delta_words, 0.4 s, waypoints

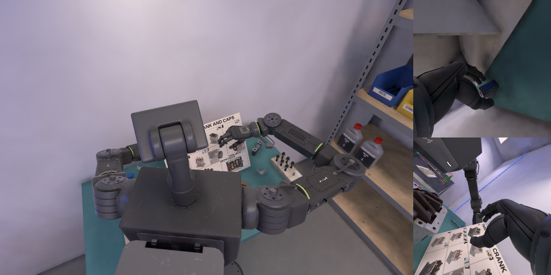R 51 679 610, -63 78 0, -75 -61 -25, 44, tips 13 11 104, 20 67 105, 5 67 105, -8 34 56, -18 33 50. L -116 945 825, 39 56 73, -79 -21 57, 43, tips 13 -12 105, 20 -67 105, 5 -67 105, -9 -33 56, -18 -33 50. Base. Camera 976, -3 72 70, 100 4 0

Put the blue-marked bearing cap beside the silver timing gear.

R right 0 close 1t500500500i500500500r500500500l500500500 L right 8 down 7 away 5 tipaway 0 close 1t500500500i500500499m500500500r501500500l500500500
